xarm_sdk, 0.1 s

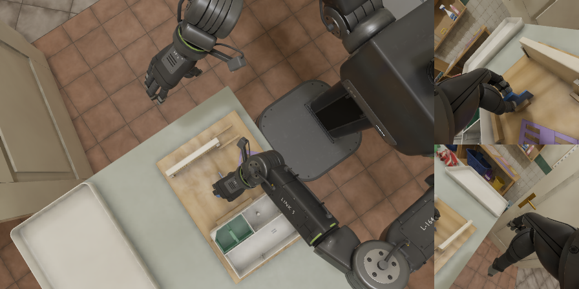R 479 -281 356, 0 0 -100, 100 0 0, 81, tips 13 -10 103, 18 89 104, 3 90 105, -11 90 102, -24 88 86. L 511 -55 76, 0 0 -100, -100 2 0, 18, tips 13 -25 105, 20 -55 105, 6 -54 105, -8 -34 55, -18 -33 50. Base. Camera 517 -92 963, -6 -7 -100, -82 57 0
right.set_servo_cartesian([478.9, -280.7, 355.9, -179.9, -0.1, 90.0])
right.set_gripper_position(850)
right.move_thumb(12.5, -10.3, 103.3)
right.move_index(17.8, 89.0, 104.3)
right.move_middle(3.3, 89.6, 105.3)
right.move_ring(-10.6, 89.9, 102.2)
right.move_little(-23.7, 87.8, 85.8)
left.set_servo_cartesian([511.1, -55.2, 75.5, -180.0, -0.1, -91.1])
left.set_gripper_position(186)
left.move_thumb(12.8, -24.6, 104.6)
left.move_index(19.7, -55.3, 105.2)
left.move_middle(5.7, -54.5, 105.0)
left.move_ring(-8.5, -33.9, 55.2)
left.move_little(-18.1, -33.0, 50.0)
base.move(0.0, 0.0, 0.0)

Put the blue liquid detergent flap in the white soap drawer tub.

right.set_servo_cartesian([478.9, -280.7, 355.9, -180.0, 0.0, 90.0])
left.set_servo_cartesian([511.2, -55.2, 75.5, -180.0, -0.1, -91.1])
left.set_gripper_position(98)
left.move_thumb(12.8, -29.6, 104.6)
left.move_index(19.7, -50.3, 105.2)
left.move_middle(5.7, -49.5, 105.0)
left.move_little(-17.9, -33.1, 50.2)
base.move(0.0, 0.1, 0.0)
